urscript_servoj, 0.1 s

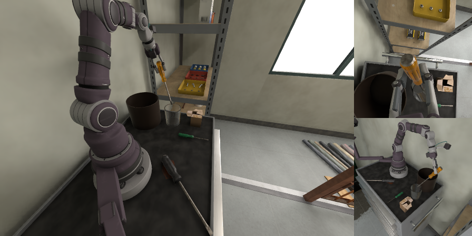R joints -34 21 25 80 29 47 -41, 264 257 1210, 43 29 -86, 87 -41 29, 24. Camera 44 -266 1360, 40 68 -61, 86 -51 0
servoj([-0.5951, 0.3700, 0.4423, 1.3963, 0.5141, 0.8149, -0.7123])
rq_move(190)

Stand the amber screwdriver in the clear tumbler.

servoj([-0.4955, 0.3518, 0.4855, 1.5933, 0.4111, 0.6597, -0.6378])
rq_move(255)
